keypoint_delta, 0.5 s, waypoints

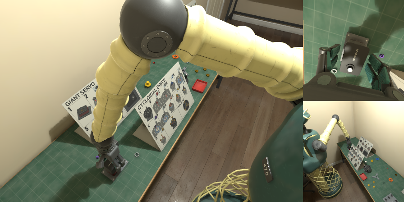R -186 810 350, 1 100 0, -84 0 55, 81. Base. Camera 880, 0 74 67, 100 1 0

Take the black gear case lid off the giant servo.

R501500500466500520530499479
